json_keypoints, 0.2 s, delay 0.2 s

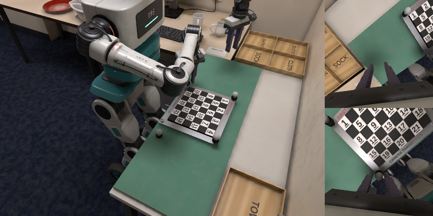R 288 90 53, -1 0 -100, -78 -63 1, 41. L 424 326 147, 0 0 -100, -49 -87 0, 40. Base. Camera 586 -760 788, -32 62 -72, 89 45 -1
{"right": {"points": [289.2, 90.2, 173.0, 311.5, 109.1, 52.7, 263.9, 70.4, 53.4]}, "left": {"points": [423.5, 325.7, 267.4, 408.8, 299.7, 147.3, 438.6, 352.1, 147.5]}, "base": [0.0, 0.0, 0.000]}

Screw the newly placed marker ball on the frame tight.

{"right": {"points": [289.1, 90.1, 173.1, 309.1, 111.1, 52.7, 266.0, 67.9, 53.5]}, "left": {"points": [423.6, 325.8, 267.4, 408.9, 299.7, 147.3, 438.7, 352.2, 147.5]}, "base": [-0.1, 0.0, 0.000]}
